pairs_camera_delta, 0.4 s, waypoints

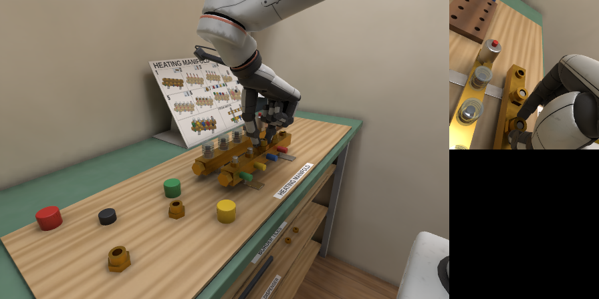R 98 -29 626, 1 91 41, 80 -25 54, 7, tips 22 47 176, 22 86 178, 9 64 89, -14 61 79, -31 59 72. Base. Camera 321, -2 -91 -41

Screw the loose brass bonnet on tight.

position x=-1 y=+0 z=+0 rotation rx=-0.2 ry=+7.2 rz=+2.7 grip=-7 thumb thumb_x=+0 thumb_y=+4 thumb_z=-1 index index_x=+1 index_y=-5 index_z=-1 middle middle_x=+0 middle_y=+0 middle_z=+0 ring ring_x=+0 ring_y=+0 ring_z=+0 little little_x=+1 little_y=-1 little_z=+0 | base forward=+0 left=+0 turn_left=+0.0
